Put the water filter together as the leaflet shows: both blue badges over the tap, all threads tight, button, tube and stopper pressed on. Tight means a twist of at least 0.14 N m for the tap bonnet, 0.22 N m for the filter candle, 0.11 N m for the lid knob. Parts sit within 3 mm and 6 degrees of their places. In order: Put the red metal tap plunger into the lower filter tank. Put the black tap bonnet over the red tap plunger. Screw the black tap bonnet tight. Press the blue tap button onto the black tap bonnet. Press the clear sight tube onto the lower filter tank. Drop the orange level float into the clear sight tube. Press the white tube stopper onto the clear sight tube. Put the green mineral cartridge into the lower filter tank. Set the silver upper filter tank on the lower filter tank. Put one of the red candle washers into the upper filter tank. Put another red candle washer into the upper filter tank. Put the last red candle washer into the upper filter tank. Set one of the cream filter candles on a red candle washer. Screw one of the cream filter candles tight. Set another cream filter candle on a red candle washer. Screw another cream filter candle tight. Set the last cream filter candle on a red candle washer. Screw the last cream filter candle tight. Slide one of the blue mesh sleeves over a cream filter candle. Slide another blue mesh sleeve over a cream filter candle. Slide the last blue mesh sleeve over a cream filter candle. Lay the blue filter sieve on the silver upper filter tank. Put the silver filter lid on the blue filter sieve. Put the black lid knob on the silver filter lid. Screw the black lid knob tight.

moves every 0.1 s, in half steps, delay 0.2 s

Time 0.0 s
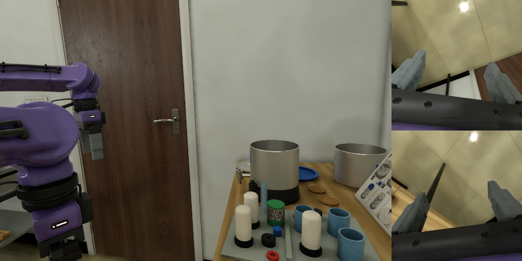C510 R449571321500600500436500577094e423504242 L422547411500600500436500577094e341493387

hold
R500496500 L500496500
R500490500e500490500 L500490500e500490500
R500478500e500478500 L500478500e500478500
R500464500e500464500 L500466500e500462500
R500452500e500452500 L500452500e500450500
R500440500e500442500 L500440500e500444500
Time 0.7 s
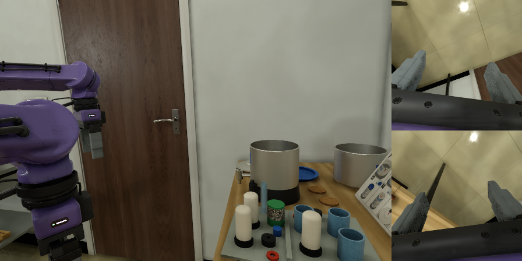C510 R449569321500600500436500577094e423502242 L422545411500600500436500577094e341491387

R500428500e497436500 L500428500e500440500
R500426500e497434500 L500426500e500438500
R497428500e497434500 L499428499e500438500
R497436500e500438500 L497436500e500438500
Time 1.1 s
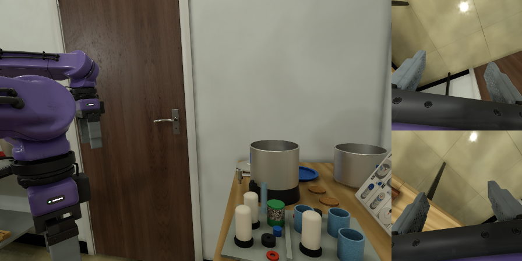C510 R449560321500600500437500577094e423493242 L422536411500600500436500577094e341482387

R499440501e500440500 L499438501e500440500
R500440500e500440500 L499440501e500440500
R500440500e500440500 L500442500e500440500
R500438500e500440500 L500440500e500440500
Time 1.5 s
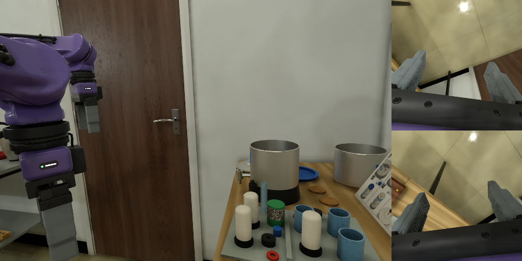C510 R449550321500600500437500577094e423483242 L422526411500600500436500577094e341473387

R500442500e500440500 L500442500e500440500
R500440500e500440500 L500440500e500440500
R500440500e500440500 L500440500e500440500
R500438500e500440500 L500438500e500440500
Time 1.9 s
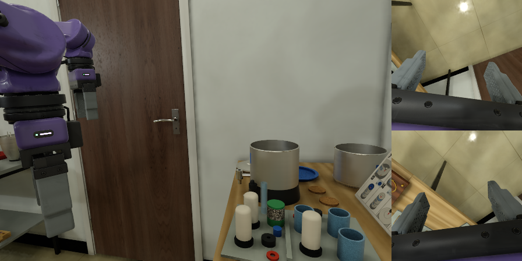C510 R449541321500600500436500577094e423474242 L422517411500600500436500577094e341464387

R500442500e500440500 L500440500e500440500
R500440500e500440500 L500440500e500440500
R500442500e500440500 L500442500e500440500
R500440500e500440500 L499442501e500440500
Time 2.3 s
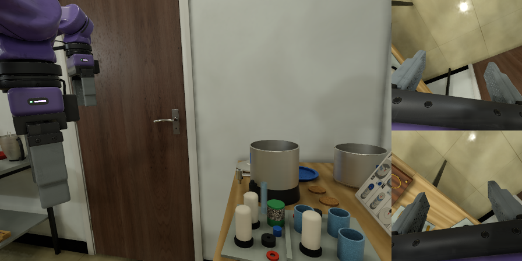C510 R449532321500600500436500577094e423465242 L422508411500600500436500577094e341455387

R500440500e500440500 L499440501e500440500
R500440500e500440500 L499440501e500440500
R499440501e500440500 L499440499e500440500
R499444501e500442500 L499444499e500440500
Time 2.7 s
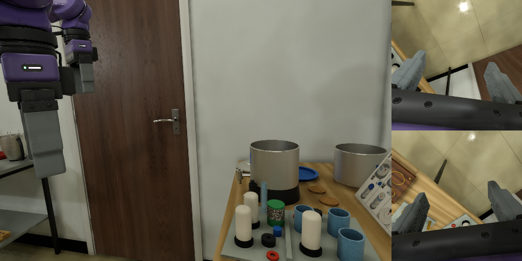C510 R449523321500600500436500577094e423456242 L422499411500600500436500577094e341446387

R499454501e503446500 L500454500e500440500
R500466500e503458500 L500466500e500452500
L500480500
hold
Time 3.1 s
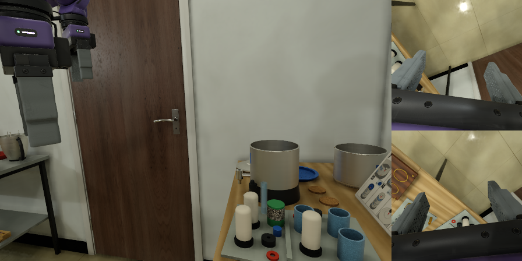C510 R449515321500600500436500577094e423448242 L422490411500600500436500577094e341437387

R500496500
hold
hold
R491496514501526499500 L474508505
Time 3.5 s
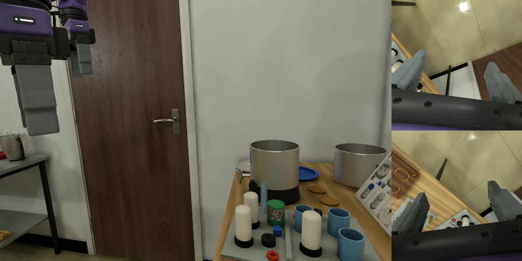C510 R449513321500600500436500577094e423446242 L422489411500600500436500577094e341435387

R483496531503552494500 L446518514
R476496549503580492500 L408534523
R471496559503596489500 L377542531
R467496563504606487500 L354552537
R465496565504610487500 L343556537
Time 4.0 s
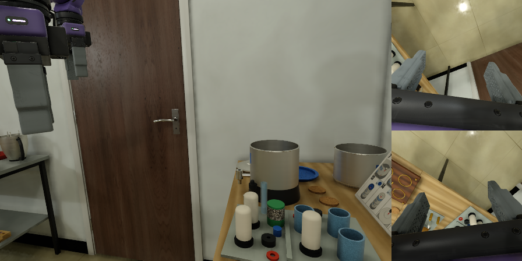C510 R448513325503600501458501591094e424444246 L414492412500600500436500577094e333427387

R467498563502612487500 L338560535
R468498562500612489500 L338560535
R468498562497612489500 L338560535
R467498561497608489500 L341558535
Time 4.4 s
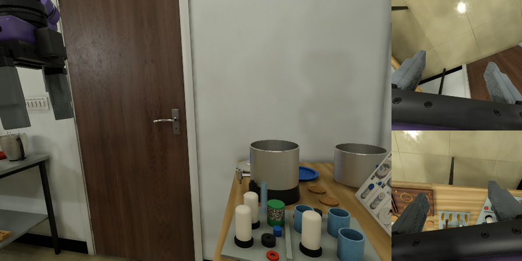C510 R442512335509600498514501599094e424439257 L391501418501600500436500577094e315418387

R470498549496588490500 L360552531
R477498537496566493500 L380544526e401500547
R484498524499548496500 L399538520e373534605
R490498518500536497500 L409534519e342576656
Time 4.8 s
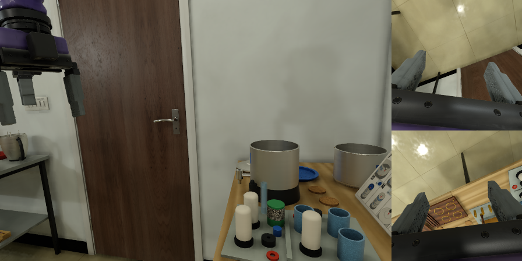C510 R438512344512599490563500578094e423435270 L368509423501600500437500577094e300415389

L409534522499500501500e320630679
R494498508499512499500 L404536527e316682675
L399538532e325732653
L398538530e345770616
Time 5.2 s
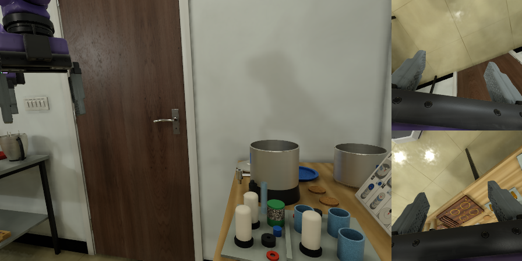C510 R436512346511599487577500564094e422434273 L354515425500600499437501578094e275429413

L399538529e373800574
L399540529504498501500e408808529
L394544532e429786482
L388546534e437728444
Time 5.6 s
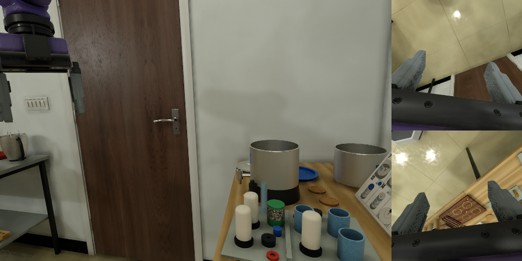C510 R436512347511598486577500563094e422434274 L338520429501600498437502578094e252472428

L396542532e444648432
L413532526e452582437
L443518516e469536460
Le485510481
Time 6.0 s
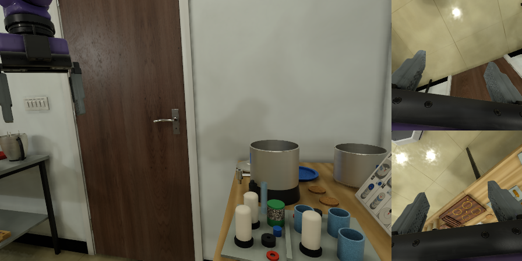C510 R436512347511598486577500563094e422434274 L323527433502600499437502578094e244502420

hold
hold
R501500501 L497502503
hold
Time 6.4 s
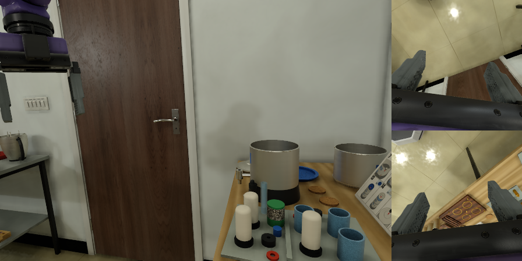C510 R436512346511598486577500563094e422434274 L318528435501600500437500577094e242504417

hold
B504500500
B512500500
B522500500
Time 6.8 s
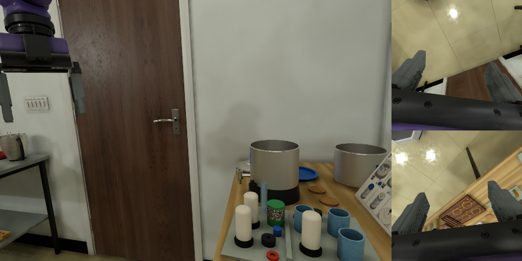C510 R436512346511598486577500563094e423434274 L318528435500600500437500577094e242504418

B531500500
B539500499
B547500499
B554500499
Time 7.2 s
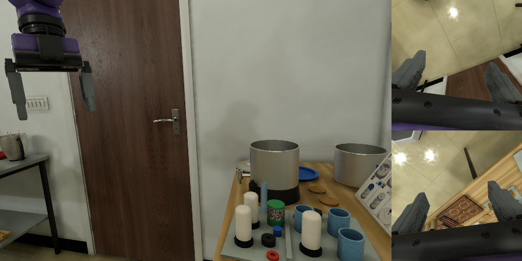C510 R443512352511598487577500563094e431434281 L325528440500600500437500577094e250504425

B561500500
B566500500
B571500500
B574500499
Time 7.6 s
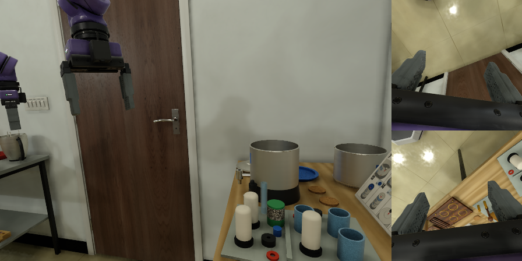C510 R460512366511598487577500563094e449434295 L342528454500600500437500577094e268504439

B577500499
B578500499
B578500500
B577500500
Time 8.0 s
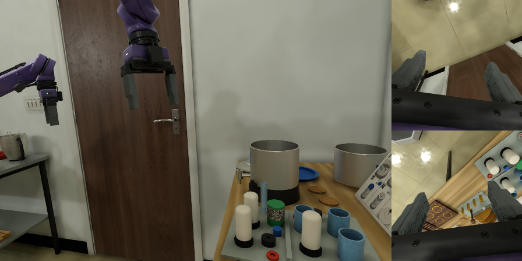C510 R483512385511598486578500563094e472434314 L365528473500600500437500577094e292504458

B574500499
B571500499
B566500499
B560500500
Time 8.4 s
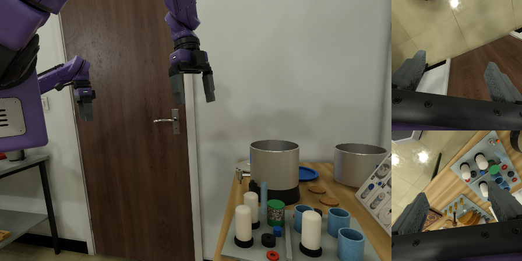C510 R507512404511598486578500563094e495434333 L389528493500600500437500578094e315504477

B554500500
B547500500
B539500500
B530500500
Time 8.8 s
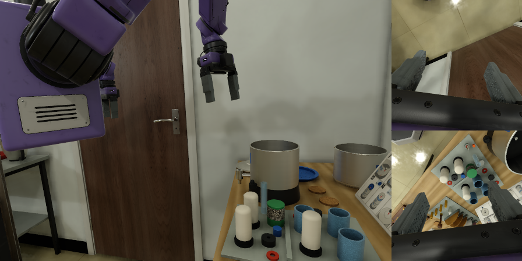C510 R525512418511598486578500563094e512434347 L407528507500600500437500578094e332504491

B521500500
B511500500
hold
hold
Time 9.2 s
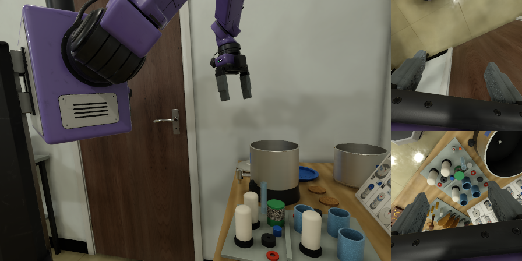C510 R534512426511598486578500563094e519434353 L416529515500600500437500578094e339504497

hold
hold
hold
R503524497500486500460
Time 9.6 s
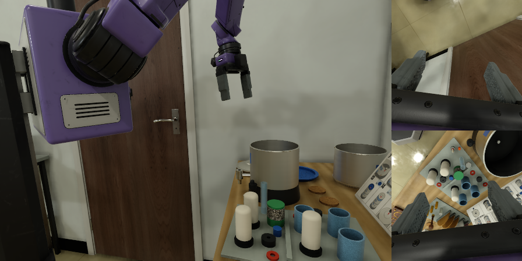C510 R533512425511598486578500563094e519434353 L415528514500600500437500578094e339504497

R503548492500470500460
R504590484500450500460
R507622482500438500466
R509648480500432500500
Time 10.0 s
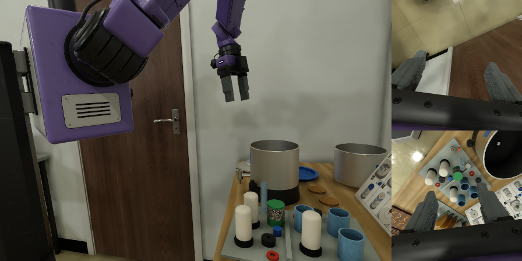C510 R534516425512598487573500569054e521436352 L416528514500600500437500578094e339504497

R509662480500428500500
R506668480500428500500
R503670480501430501500
R503670480501432501500
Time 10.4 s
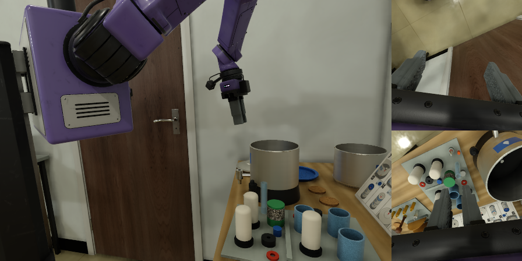C510 R535537422516598491545501590020e527445353 L416528514500600500437500578094e339504497

R504668482501436501500
R504660484503446500500
R503646489501456499500
R500618492501472499500
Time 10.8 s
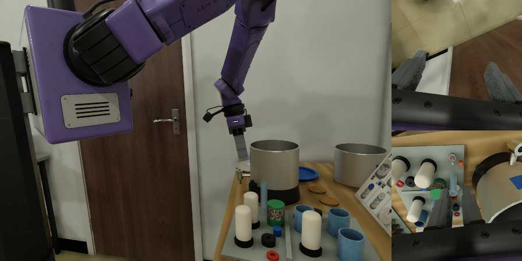C510 R536563419517599497511501599020e533456358 L416528514500600500437500578094e339504497

R499588496
R500552497
R500526500
hold
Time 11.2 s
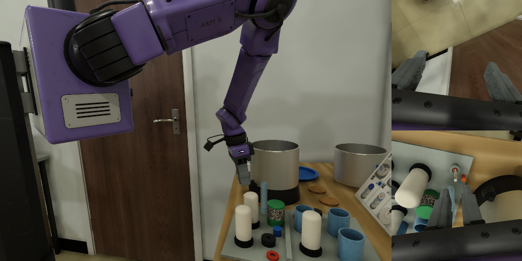C510 R536581418517598500495501600020e535465363 L416528514500600500437500578094e339504497

hold
hold
hold
R500520500
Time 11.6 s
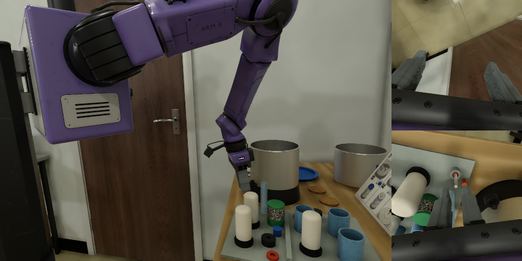C510 R536583418518598501495500600020e535466363 L416528514500600500437500578094e339504497

R499540499
R499550499
R499548499
R499532499
hold
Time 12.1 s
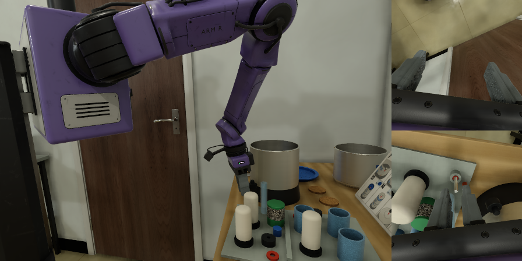C510 R536588418518598500495500600020e536470366 L416528514500600500437500578094e339504497

hold
hold
hold
R500500500501500501480
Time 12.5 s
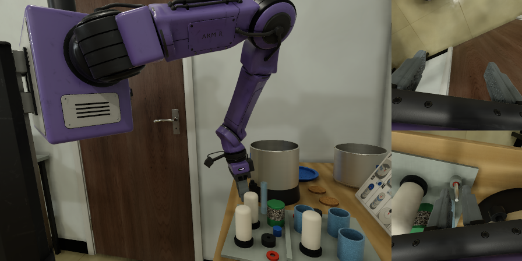C510 R536591418518598501495500600020e536471366 L416528514500600500437500578094e339504497

hold
hold
hold
hold
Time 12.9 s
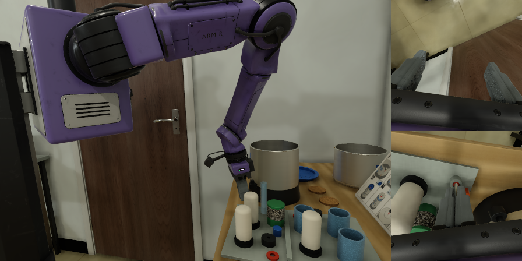C510 R536591418517599501495500600005e536471366 L416528514500600500437500578094e339504497

hold
R500476500
R500452503
R503432520500506500500
R505424545499512499500
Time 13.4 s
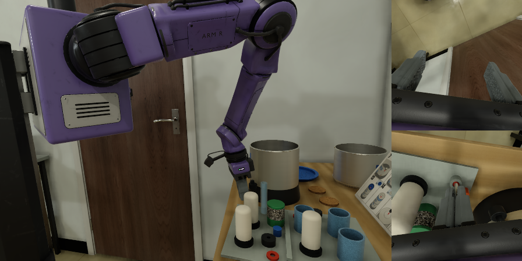C510 R536589418517599501495500600005e536470365 L416528514500600500437500578094e339504497

R509418581497520500500
R512416612497526500500
R514414634500532500500
R513418644501534501500
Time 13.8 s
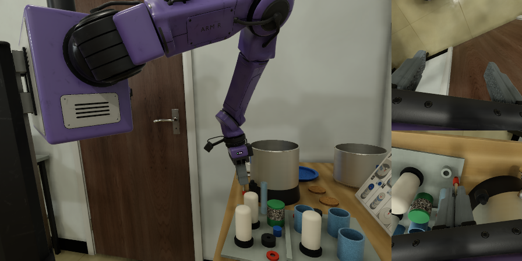C510 R537577427518598499503500600005e534464368 L416528514500600500437500578094e339504497

R511428640503534500500
R509444626501530501500
R506474592
R504500558500512500500
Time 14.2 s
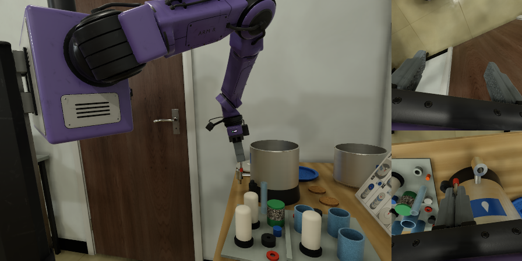C510 R539566448517598496521500598005e529464381 L416528514500600500437500578094e339504497

R501514527501506499500
hold
hold
hold
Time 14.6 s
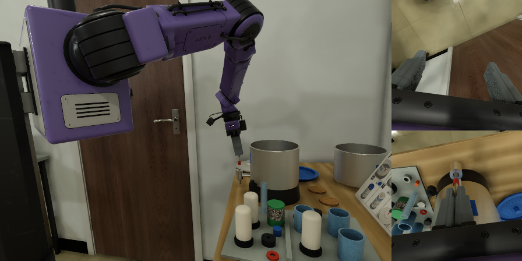C510 R539566455517598495526500597005e527467387 L416528514500600500437500578094e339504497

hold
hold
R500502500
R501506499
R501510499
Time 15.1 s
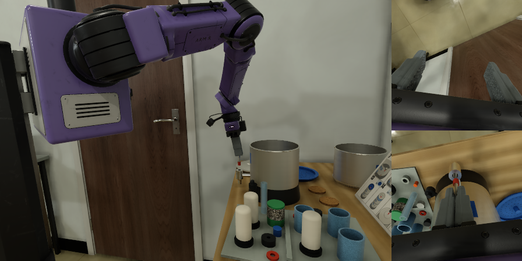C510 R539566455517598496526500597005e527467387 L416528514500600500437500578094e339504497

R501514499
R500516500
R500516500
R499516499
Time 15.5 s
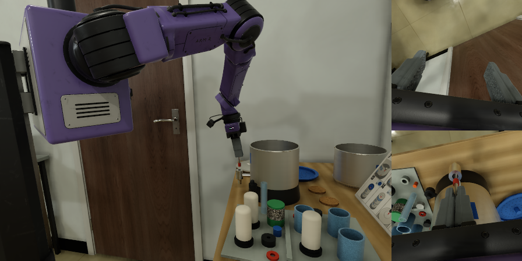C510 R539568455517598496526500597005e527468387 L416528514500600500437500578094e339504497

R499516499
R499514499
R500512500
R500512500
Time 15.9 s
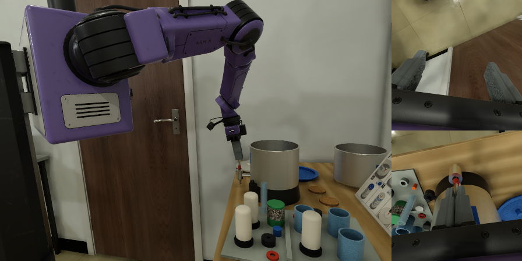C510 R539570455517598496526500597005e527469388 L416528514500600500437500578094e339504497

R500512500
R500514500
R500514500
R500516500
